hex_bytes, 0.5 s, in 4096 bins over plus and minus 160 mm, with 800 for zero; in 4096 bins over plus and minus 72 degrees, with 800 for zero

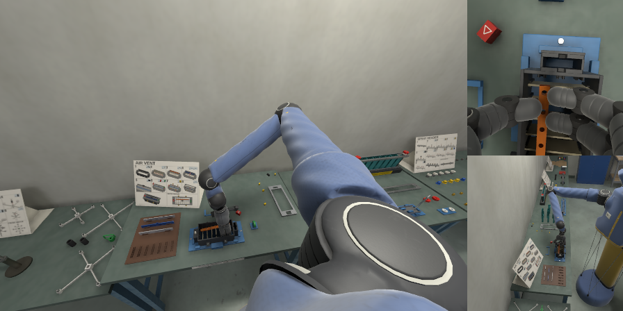R -44 807 455, 11 99 10, 17 8 -98, 4, tips 0 -15 160, 15 11 161, -15 11 161. Base. Camera 871, 0 60 80, 100 0 0

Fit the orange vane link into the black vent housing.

80C8147A9800800800E7680077183B80087F81D80087E81D800800800
